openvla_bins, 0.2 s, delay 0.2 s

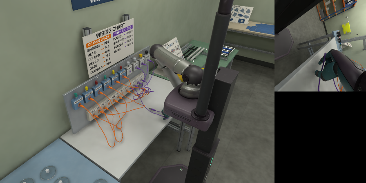R 208 190 1526, -45 65 61, -28 55 -79, 12, tips 15 28 125, 16 67 126, 6 44 70, -10 40 62, -21 40 56. Base. Camera 1055, 0 -82 -58

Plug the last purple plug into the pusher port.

128 128 128 128 128 128 86 128 128 128 128 129 128 128 128 128 128 128 129 128 128 128 128 128 128
